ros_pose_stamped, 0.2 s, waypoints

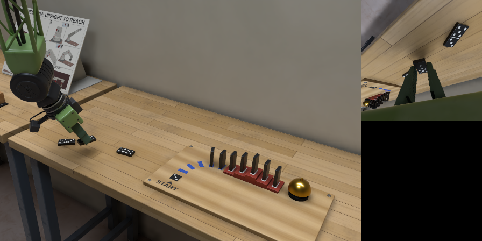R 851 20 41, 28 -39 -88, 81 59 0, 23. Base. Camera -56 -223 579, 89 -2 -46, -1 -100 2
pose: {position: {x: 0.8512, y: 0.0203, z: 0.0413}, orientation: {x: 0.438, y: 0.863, z: -0.114, w: 0.222}}
gripper: {position: 0.0234}
base: {forward: 0.0000, left: 0.0000, turn_left: 0.000}

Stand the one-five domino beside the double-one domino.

pose: {position: {x: 0.8494, y: 0.0127, z: 0.0432}, orientation: {x: 0.414, y: 0.873, z: -0.130, w: 0.221}}
gripper: {position: 0.0145}
